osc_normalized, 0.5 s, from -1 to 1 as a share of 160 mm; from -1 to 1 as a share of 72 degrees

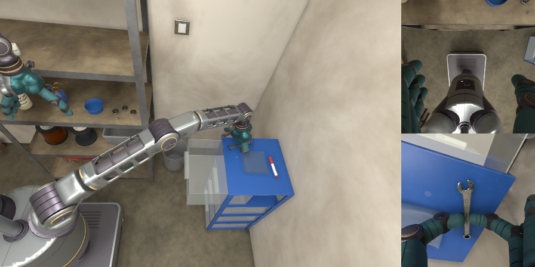R 486 -1065 888, 6 -22 -97, 96 28 0, 5, tips 0 -20 208, 37 141 225, 0 13 211, -37 141 225. L 452 -24 1184, 0 0 -100, 0 -100 0, 202, tips 0 120 232, 37 -117 234, 0 -117 234, -37 -117 234. Camera -264 -627 2049, 57 -13 -81, -5 -99 13

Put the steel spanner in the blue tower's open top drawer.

[-0.006, 0.003, 0.067, 0.000, 0.000, 0.000, 1.00, 0.000, 0.000, 0.000, 0.000, -0.007, 0.007, 0.000, 0.000, 0.000, 0.000, -0.007, 0.006, 0.001, -0.002, 0.000, 0.000, 0.000, 0.000, -1.00, 0.000, 0.000, 0.000, 0.000, 0.000, 0.000, 0.000, 0.000, 0.000, 0.000, 0.000, 0.000]
